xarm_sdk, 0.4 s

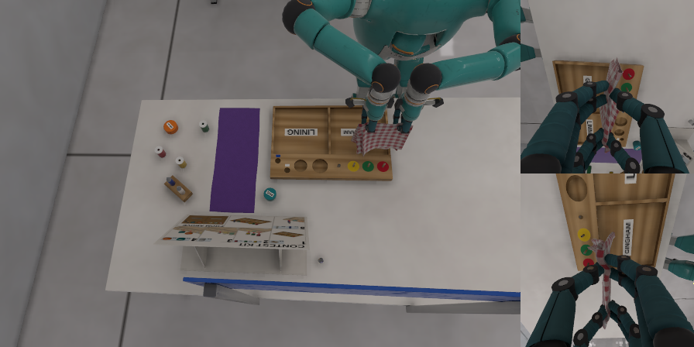R 514 -196 199, 0 0 -100, -100 0 0, 0, tips 0 -10 146, 12 5 147, -12 6 147. L 515 -99 198, 0 0 -100, 100 0 0, 0, tips 0 11 146, 12 -5 147, -12 -6 147. Base. Camera 1070 -409 1216, -35 -10 -93, -5 99 -9
right.set_servo_cartesian([514.4, -195.7, 198.9, -180.0, 0.1, -89.9])
right.set_gripper_position(0)
right.move_thumb(0.0, -9.7, 146.0)
right.move_index(11.5, 4.7, 147.1)
right.move_middle(-11.5, 5.9, 147.2)
left.set_servo_cartesian([514.7, -99.2, 197.5, -179.8, -0.1, 90.0])
left.set_gripper_position(0)
left.move_thumb(0.0, 11.0, 145.9)
left.move_index(11.5, -5.3, 146.9)
left.move_middle(-11.5, -5.5, 147.4)
base.move(0.0, 0.0, 0.0)

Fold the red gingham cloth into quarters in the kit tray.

right.set_servo_cartesian([521.8, -234.8, 190.4, -179.9, -0.1, -90.0])
right.set_gripper_position(3)
right.move_thumb(0.0, 0.0, 142.1)
right.move_index(11.5, -2.0, 144.3)
right.move_middle(-11.5, -1.1, 144.3)
left.set_servo_cartesian([523.6, -136.0, 189.0, -180.0, -0.1, 90.1])
left.move_thumb(0.0, 2.2, 142.2)
left.move_index(11.5, 1.1, 144.2)
left.move_middle(-11.5, 1.7, 144.4)
base.move(0.0, 0.1, 0.0)
